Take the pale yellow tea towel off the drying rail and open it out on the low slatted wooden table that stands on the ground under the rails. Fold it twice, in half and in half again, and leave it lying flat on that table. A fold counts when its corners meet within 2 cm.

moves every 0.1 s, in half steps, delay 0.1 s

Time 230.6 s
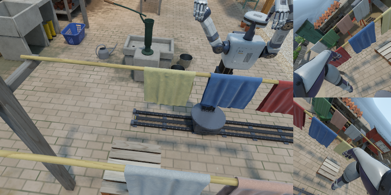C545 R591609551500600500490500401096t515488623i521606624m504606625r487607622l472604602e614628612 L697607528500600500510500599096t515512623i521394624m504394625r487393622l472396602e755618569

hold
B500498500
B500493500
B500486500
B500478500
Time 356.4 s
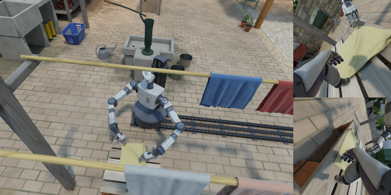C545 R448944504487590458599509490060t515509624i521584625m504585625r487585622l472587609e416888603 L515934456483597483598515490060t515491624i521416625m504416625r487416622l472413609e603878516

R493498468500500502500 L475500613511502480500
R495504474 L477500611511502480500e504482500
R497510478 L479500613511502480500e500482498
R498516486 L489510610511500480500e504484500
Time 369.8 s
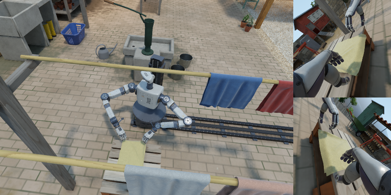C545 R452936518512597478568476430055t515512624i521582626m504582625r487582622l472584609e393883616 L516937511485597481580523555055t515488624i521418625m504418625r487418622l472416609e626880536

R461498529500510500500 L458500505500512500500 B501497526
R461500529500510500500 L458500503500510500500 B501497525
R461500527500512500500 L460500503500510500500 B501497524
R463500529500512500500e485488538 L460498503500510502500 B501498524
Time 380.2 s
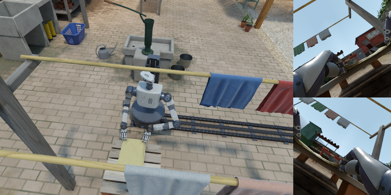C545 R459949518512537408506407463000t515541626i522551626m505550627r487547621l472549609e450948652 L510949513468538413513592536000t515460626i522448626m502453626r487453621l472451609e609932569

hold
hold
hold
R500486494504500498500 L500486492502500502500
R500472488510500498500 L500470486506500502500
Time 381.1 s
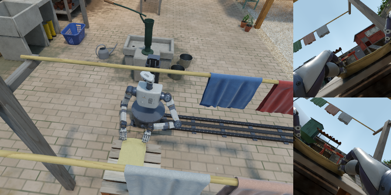C545 R458942515513547413504412453000t515541626i522552626m504550627r487547621l472549609e442946650 L509942509469547417513588545000t516459626i522448626m504452626r487453621l472451609e610930566

R495440456534500497500t506545476i496474487m501486492 L495440458534500495500t502475490i498515494m501507496e501466460
R493442452536500497500t505547474i496473486 L495442454536500495500e497462454
R493444448538500497500 L495444448536500495500t504472489i501516493e493456450
R492450446538500495500e425442392 L494448446536500497500t504468486i500518492m502509495e489454448
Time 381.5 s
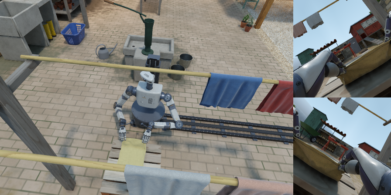C545 R457931507515565425502424435000t515543626i522553626m502549626r487547621l472549609e423940636 L509931502470564430515576563000t514460626i520448626m502452626r487453621l472451609e611924559

R492456442536500495500 L492454442536500497500t504464483i497520491m503510494
R490462438534500497500 L492460438536502495500t504461481i496522490
R490464434532500497500 L492466434532502495500t505458477i497525488m503511493
R490468432528500497500 L492470432528500497500t505454474i496526487m503512493
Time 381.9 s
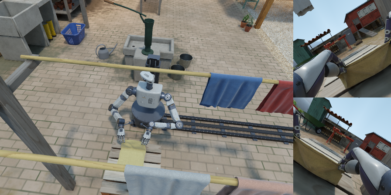C545 R456924496517580442500441419000t515543625i522553627m502549626r487547621l472549609e411929616 L507923491472580447518559579000t516459626i522448626m503452626r487453621l472451609e608915549

R492476430528500497500 L492478430528500497500e475456459
R490486430526500497500 L492484428526500497500e473456461
R490500430522500497500 L490498432522500497500m503512493e473464469
R490514432518500497500 L490512434518500499500
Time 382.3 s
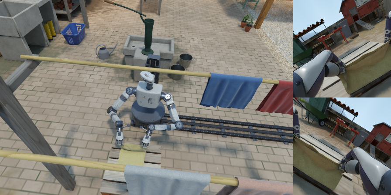C545 R455920484518589458499457410000t515543625i522554627m502549626r487547621l472549609e411920597 L506920478473588461519544588000t515458626i522447626m502452626r487453621l472451609e603906541

R492526436516500498500 L492526436516500500500
R492532438514500500500 L494534438514500500500
R492538442510500500500 L492538440512500498500
R492542444508500500500 L492542444508500498500
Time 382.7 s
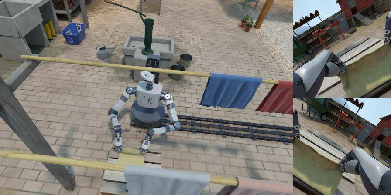C545 R453925472519593467499467406000t515544625i522554627m502549626r487547621l472549609e416915586 L504925467474592471519534592000t516458626i522447627m504452626r487453621l472451609e598903538

R493544452506500498500 L493544450506500500500
R495542458504500500500 L495542458504500500500
R495538464502502500500 L495538464
R497530470502502500500 L495530470502500500500
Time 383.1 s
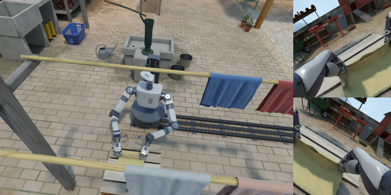C545 R452934463520594471499471404000t515544625i522554627m502549626r487547621l472549609e421913579 L503933458474593475519530593000t516458626i522447627m504452626r487453621l472451609e592904536

R497520482t505541477i496472487m503488493 L497518482t504462480i497524489m501511494
Rt504534483i497477489m503490494 L500508492t503469486i497519492m501509495
Rt502526489i497481492m502492495 Lt501476491i498516494m500508496
Rt502523491i497482493m501492496
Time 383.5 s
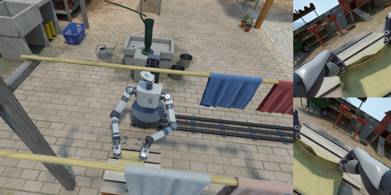C545 R452937460520594472499472404000t515543625i522554627m503549626r487547621l472549609e424913576 L503936454474594476519529594000t517458626i523447627m505451626r487453621l472451609e589904536

hold
Ri496482493 Lt500475490
hold
hold
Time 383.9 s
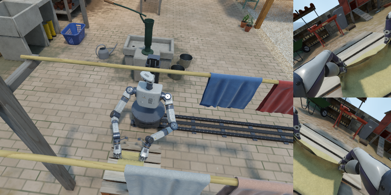C545 R452937460520594472498472404000t515543626i520554627m504549627r487547621l472549609e424913576 L503936454474594476519529594000t518459626i524447627m505451627r487453621l472451609e589904536

hold
hold
hold
hold
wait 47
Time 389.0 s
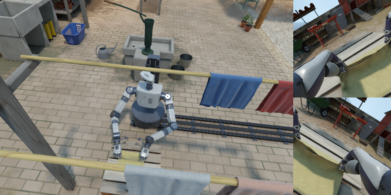C545 R452937460520594472498472404000t515542626i519554627m504549627r487547621l472549609e424913576 L503936454474594476519529594000t518459626i524447626m505451627r487453621l472451609e589904536

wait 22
R498508492 L500508492502498500500
R498516486502498500500 L500514484
R499522482 L497520476504498498500
R500520484502500502500 L497520478e482490493
R498522486 L497520480502500498500
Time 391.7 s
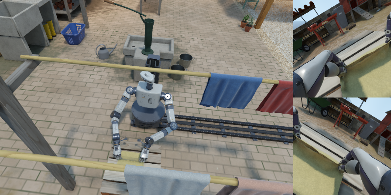C545 R451939458520594473499472404000t515542626i519554627m504549627r487547621l472549609e426912575 L503938453475594477519528594000t518459626i524447626m505451627r487453621l472451609e587904536

R498520486 L499520482
R500520488 L498520484
R500516490 L498516488
R500512494 L500512492
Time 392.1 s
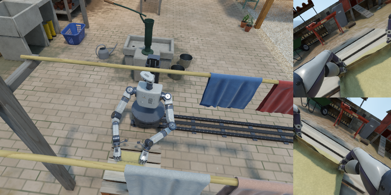C545 R451943455519594473499473404000t515542626i519554627m504549627r487547621l472549609e428912573 L502942448476594478519527594000t518459626i524447626m505451627r487453621l472451609e584903535

hold
hold
R500500500
hold
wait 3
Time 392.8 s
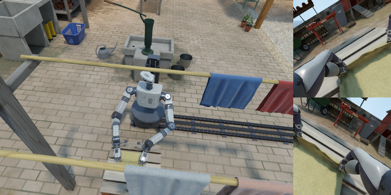C545 R451945455519594473499473404000t515542626i519554627m504549627r487547621l472549609e429912572 L502944447476594478519527594000t518459626i524447626m505451627r487453621l472451609e583903535

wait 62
Rt502522492i501483494m501493496r500501501l500501501 Lt500477491i496514494m500506496r500499501l500499500
Rt501509496i502493497m500502498r500509501l498507501 Lt499490496i497505498m499497498r500492501l498493501
Rt500491499i501509500m500511498r500514501l499515501 Lt498508498i497491499m499489498r499482502l498482501
Rt499483499i499515499m500516500r500520500l501520500 Lt498518499i498486500m499485500r500482500l500482500
Rt499481499i499512498m500515500l502514499 Lt499519499i498481500m500482501r501489499l501487499
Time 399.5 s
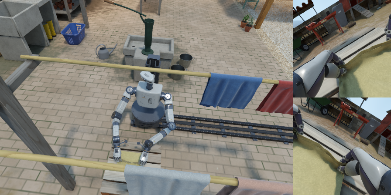C545 R451945455519594473499473404003t516539625i521557627m504556625r487558622l471560610e429912572 L502944447476594478519527594002t516461624i522443626m504444625r487440623l470438611e583903535

Rt499488499i500510499m500510500r500509499l501508499 Lt499512499i499491499m500489500r501493499l501493499
Rt500496500i500504500 Lt500504500m500495500l501497499
Rl500501500
Rt500501500 Lt500499500l501499500
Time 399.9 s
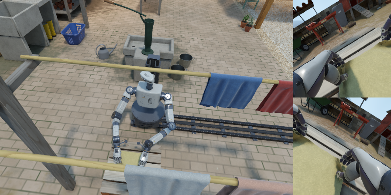C545 R451945454519594473499473404031t515523625i521569626m504569625r487570621l472572609e429912572 L502944447476594478519527594031t515477624i521430625m504430625r488430622l472429609e583903535

Lt500499500
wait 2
R498500490 L500500490
R497500480502500498500 L497498480
R497498472 L497498472500500502500
R497498472 L497498472
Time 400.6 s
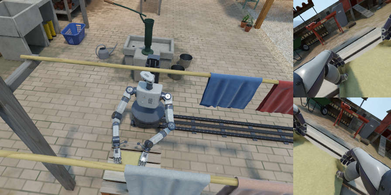C545 R451945453520594474499473404030t515524624i521569626m504569625r487570621l472572609e430910571 L502944446476594478519527594030t515476624i521431625m504430626r488430622l473428609e581903534

R497498472 L497500472
R497500472498500500500 L495500474498500500500
R497500472 L497500472
R497498474496500502500 L497496474498500500500
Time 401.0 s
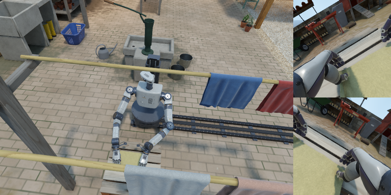C545 R451945448520594474499474404030t515524624i521569626m504569625r487570621l472572609e435906565 L501944441475594478519527594030t515476624i521431625m504430626r488430622l473428609e577901533

R497484480 L497482478
R496468486 L500468486
R496452496502500500500 L502452496
R494444504 L508444504502500500500
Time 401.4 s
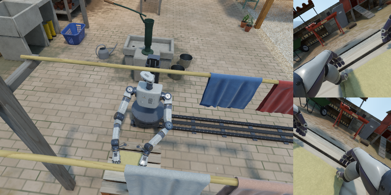C545 R450942444520594472499472404030t515524624i521569626m504569625r487570621l472572609e438902562 L501941436475594477519528594030t515476624i521431625m504430626r488430622l473428609e573898532

R490436514504500498500 L514438514504500500500
R487440520506500500500 L517440518506500500500e538472491
R488458516 L512456514e528478493
R496482508 Le512488496
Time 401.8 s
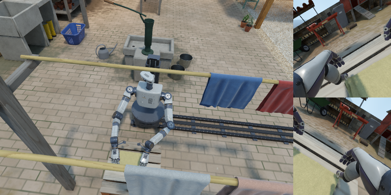C545 R448931446520595475499474403030t515524624i521569626m504569625r487570621l472572609e433900563 L503930438475594479519526595030t515476624i521431625m504430626r488430622l473428609e578894531

R500498502
hold
hold
hold
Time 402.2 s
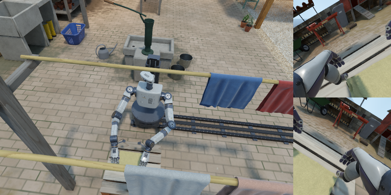C545 R448929447520595476499475403030t515524624i521569626m504569625r487570621l472572609e432899563 L504928439475595480519525595030t515476624i521431625m504430626r488430622l473428609e580893530

hold
Lt515495500i501488501m500496501r500499500
Lt540475492i503462497m500474504r499488502l498496500
Lt549455477i504440482m500442495r498465500l494482497
Lt533442461i504448476m500430479r496440486l491468490
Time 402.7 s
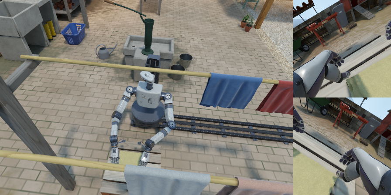C545 R448928447520595476499475403030t515524624i521569626m504569625r487570621l472572609e432899563 L504928439475595480519525595036t534469624i522414626m504421628r487426623l472427609e580893530

Lt500442456i503467477m501452477r496444476l491460481
Lt489464472m501476482r498469482l494473484
Lt490487491m500495495r499489491l498487490
Lt497502504i497509510m500507506r500497497l499494494
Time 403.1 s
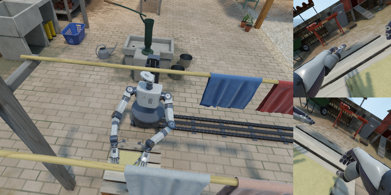C545 R448928447520595476499475403030t515524624i521569626m504569625r487570621l472572609e432899563 L504928439475595480519525595029t563400575i526359600m504351607r483361604l462384593e580893530

Lt497514511i491539526m499546521r501520512l500504503
Lt489528513i491570528m500589503r504572514l505541515
Lt477539507i496577513m502590464r507595479l514574497
Lt468543494i499548500m503553451r506570452l515567469
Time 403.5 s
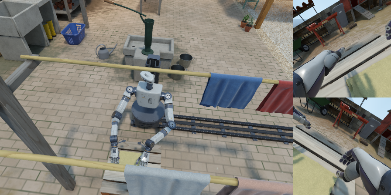C545 R448928447520595476499475403030t515524624i521569626m504569625r487570621l472572609e432899563 L504928439475595480519525595000t554412587i518400626m503403626r484390618l462394598e580893530

Lm502515469r503526455l503535460
Lt488515496m500502489r501503480l505508474
Lt496504499i500503499m500500495r500500493l503501491
Lt497502499i500504499m500500497l502500496
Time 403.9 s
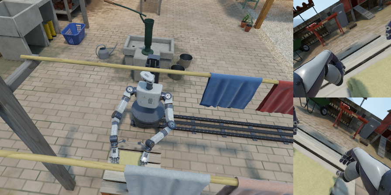C545 R448928447520595476499475403030t515524624i521569626m504569625r487570621l472572609e432899563 L504928439475595480519525595000t524453582i517447626m506457577r490460569l476461564e580893530

Rt515505500i501510501m500505502r500501501 Li500504499
Rt539524493i502535497m500523504r500514502l499505500
Rt549543478i504560482m500557496r498539499l495518498
Rt534557462i504556474m500570480r497554489l491535489
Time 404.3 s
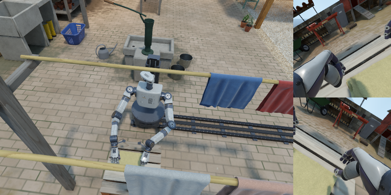C545 R448928447520595476499475403035t534531624i522584626m504578628r487574623l472573609e432899563 L504928439475595480519525595000t521455581i517452625m506456574r490460566l478461560e580893530

Rt501558456m500549479r496556474l490540480
Rt489537471i502515487m500521485l494530480
Rt490516487i501505495m500508492r499510492l499509493
Rt495501501i497491509m500498502l500502498
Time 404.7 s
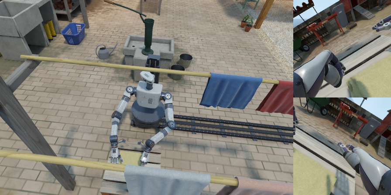C545 R448928447520595476499475403030t562599577i526641600m504646609r483640602l461617591e432899563 L504928439475595480519525595000t521455581i517452625m506456574r490460566l478461560e580893530

Rt497487509i491461526m499461518r501476516l500492507
Rt490473513i491430527m500412506r504427512l505459514
Rt480461508i496423513m502408467r507407476l513427495
Rt469456498i499450501m503443449r506433450l514435467
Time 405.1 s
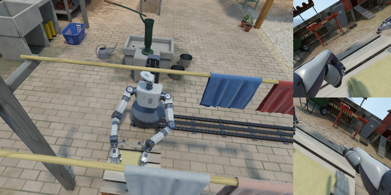C545 R448928447520595476499475403010t555594583i520616619m503621623r483624613l462613595e432899563 L504928439475595480519525595000t521455581i517452625m506456574r490460566l478461560e580893530

Rt477469494r503476456l503466458
Rt485482496i499495499l505493474
Rt494495496i500498499r500500494l504500491
R500504500t497498498i501495498l502500497 L498502502498502498500
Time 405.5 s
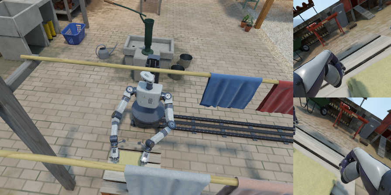C545 R448928447520595476499475403000t524546583i517553626m506544575r490540569l476538562e432899563 L504928439475595480519525595000t521455581i517452625m506456574r490460566l478461560e580893530

R500518498490494502500t499499498 L486518506490504496500
R500536496482488507500i500496499 L474536513482508495500
R500550496476484511500e495532520 L464550517476510495500
R500550494474484511500i500497499 L464552517474510493500
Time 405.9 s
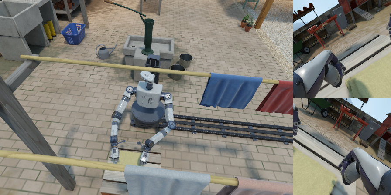C545 R448931446519594471503470405000t521544580i517548624m506544575r490540566l478538560e432902565 L502930440476594475522530593000t521455581i517452625m506456574r490460566l478461560e580895531

R500548496474486511500i500501500 L464548517474510495500
R500548496476486509500 L464546517476510495500
R500542496480486509500i500502501 L470540515478510495500
R498536496482488509500 L474534513482508495500
